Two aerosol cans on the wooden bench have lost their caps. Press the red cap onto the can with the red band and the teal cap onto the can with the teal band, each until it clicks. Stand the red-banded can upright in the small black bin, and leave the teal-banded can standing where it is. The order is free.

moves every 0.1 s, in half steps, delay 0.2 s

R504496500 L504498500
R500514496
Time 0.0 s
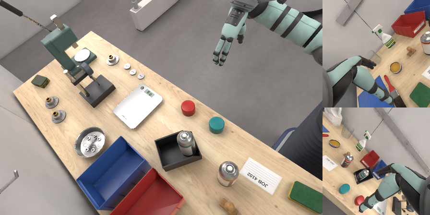C558 R528611358500600500430500429081t513490603i518589604m503589605e562622420 L581635258500600500570500571081t513510603i518411604m503410605e660596232

R496540490
R492554488496492494500
R490560488491482484500
R488570488489478480500
R486584486487478480500
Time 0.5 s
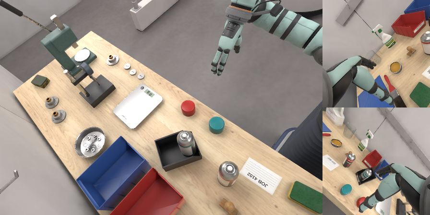C558 R527621355504600498433501426081t513490603i518589604m503589605e561627421 L582636258500600500570500571081t513510603i518411604m503410605e660596232

R483592483487480482500 L504496500
R483596481489480482500
R485596482489480482500e492570486
R485596482489480482500e491574480
R485588482489478482500e489562474
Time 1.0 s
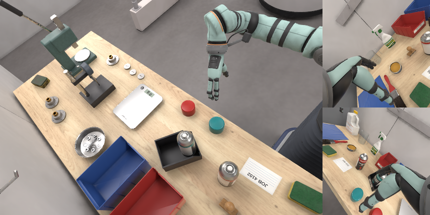C558 R522646351524597491450504413081t513490603i518589604m503589605e560643422 L581635258500600500570500571081t513510603i518411604m503410605e660596232

R485578484487478480500e489552472
R488578486489482482500e489550468
R487586484494486488500e495558466
R489582484494488490500
R490568488494490492500
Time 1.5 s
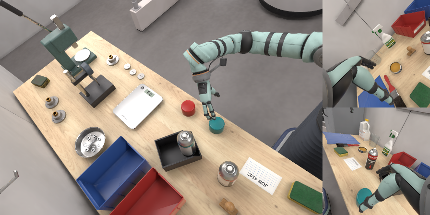C558 R518671346543590487468502405081t513490603i518589604m503589605e558660415 L581635258500600500570500571081t513510603i518411604m503410605e660596232

R494542492496494496500
hold
R504498502500500500500
hold
hold
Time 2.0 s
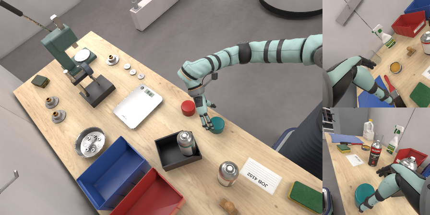C558 R516684343548587487475500403081t513490603i518589604m503589605e557669409 L581636258500600500570500571081t513510603i518411604m503410605e660595232

R508514500
R516542497502500500500m500499500
R520556497t500505501i500495501m500495500
R518556499e522544493
R514548500i500495501m500495500
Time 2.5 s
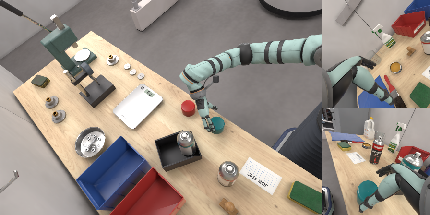C558 R518692343549587488475500403081t513491604i518588605m503588605e560674409 L581636258500600500570500571081t513510603i518411604m503410605e660595232

R508540500t500506500i500495500m500495500
R506524500i500495500m500495500
R504508500t500505500i500496500m500495500
Rt500505500i500496500m500495500
Rt500506500i500496500m500495500
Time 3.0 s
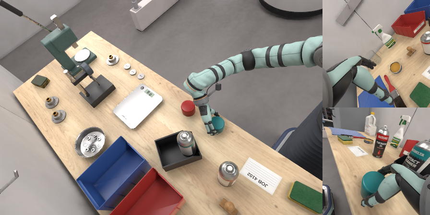C558 R520702343549586488475500403069t513499604i518579605m503581605e563680408 L581635258500600500570500571081t513510603i518411604m503410605e660596232

Rt500506500i500496500m500495500
Rt500502500i500501500m500499500
R502486500t500514500i500492500m500496500
R502470498t501527498i500484500m500492500
R502452498t502535494i499477498m500488498
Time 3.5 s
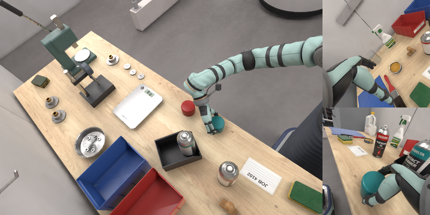C558 R520702343549587488475500403063t513502604i518577605m503577605e563680408 L581635258500600500570500571081t513510603i518411604m503410605e660596232

R500438498
R500434498t502534494i499477498m500487498
R502440498e484472501
R502458498
hold
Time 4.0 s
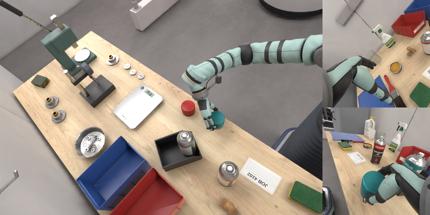C558 R519687343548587488475500403059t513505605i518576605m503576605e559671410 L581635258500600500570500571081t513510603i518411604m503410605e660596232

R502494500500502500500
hold
hold
R498478496500504500500
R490448490500510500500
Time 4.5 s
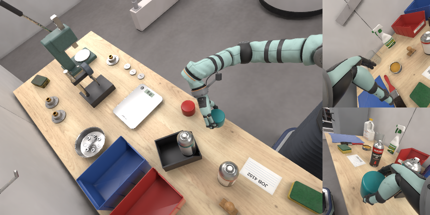C558 R519684342548587487474500403059t513505605i518576605m503576605e558670410 L581635258500600500570500571081t513510603i518411604m503410605e660596232

R481422485500518502500
R475406481500522502500
R471398479500526500500e471442485
R467396477500530500500e473442481
R457412469500528500500e471448467
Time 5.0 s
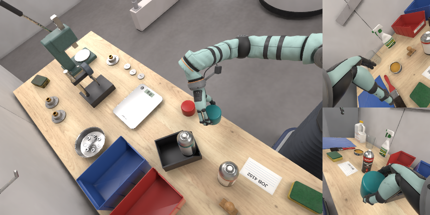C558 R513667338546587481460501408059t513505605i518576605m503576605e554661410 L581635258500600500570500571081t513510603i518411604m503410605e660596232

R445434460500524502500
R434474452500524502500
R428516446498526502500
R434538450498524502500
R451540462500520502500
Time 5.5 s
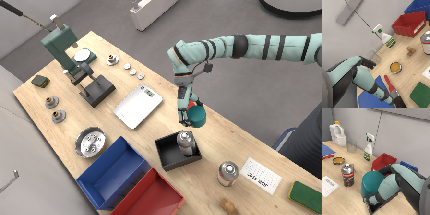C558 R497651328540587471439502421059t512505605i518576605m503576605e546648399 L581635258500600500570500571081t513510603i518411604m503410605e660595232

R471528477500512502500
R492510490
R502500498500502504500
hold
hold
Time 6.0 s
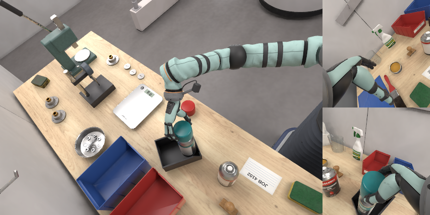C558 R487659320536587466430502429059t512505605i518576605m503576605e543651389 L581635258500600500570500571081t513510603i518411604m503410605e660595232

R504510498 L502498500
R504530498
R502538498
R502536500
R504528500
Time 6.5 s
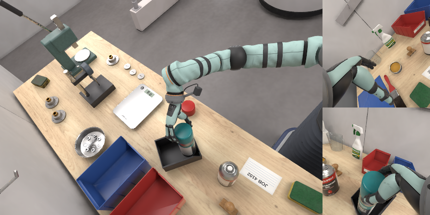C558 R487664320535587466430501429059t512505605i518576605m503576605e543653389 L581636258500600500570500571081t513510603i518411604m503410605e660595232

R504522500
R504520500
R504526500
R502528500
R500526500
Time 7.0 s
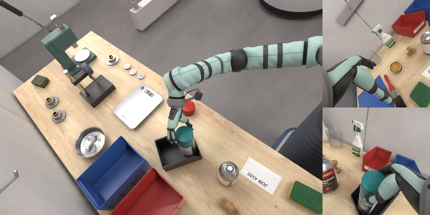C558 R487669320535587465430500429059t514505605i518576605m503576605e544657390 L582635258500600500570500571081t513510603i518411604m503410605e660595232

R500518498
R502506498
R502496500
R502488500t501535493
R504484500
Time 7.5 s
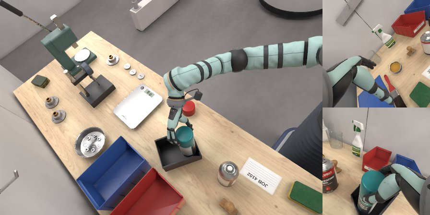C558 R487669320535587466430500429059t515505605i519576605m503576604e544657390 L582636258500600500570500571081t513510603i518411604m503410605e660596232

hold
hold
hold
hold
hold
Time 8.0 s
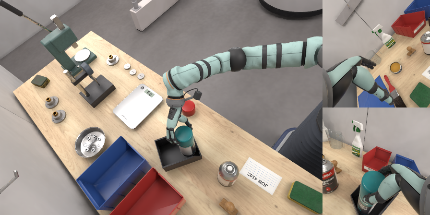C558 R487668320535587466430501429059t514505605i518576605m503576605e544656390 L581635258500600500570500571081t513510603i518411604m503410605e660595232

hold
R504500500
R504506500t502526496i500483499m501491499
R504504500t500509500i500494500m500497500
Rt500499500i500501500m500501500
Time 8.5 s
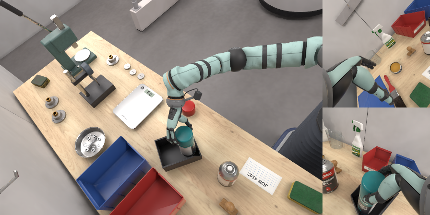C558 R487669320535587466430501429059t514505605i518576605m503576605e544657390 L581635258500600500570500571081t513510603i518411604m503410605e660595232

Ri499502500
R502500500t500499500i499502500m500502500
Rt500499500i500502500m500503500
Rt499494500i500505500m500506500
Rt499488498i500507500m500510500
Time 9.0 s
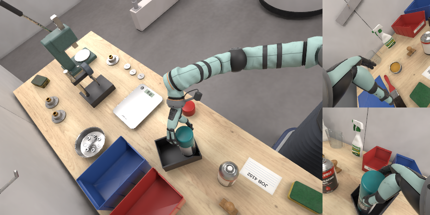C558 R487670320535587466430501429064t514501605i518578605m503578605e544657390 L581636258500600500570500571081t513510603i518411604m503410605e660595232

Rt499491499i500505500m501507500
Rt500496500i500503500
hold
Ri500501500
Rt500501500
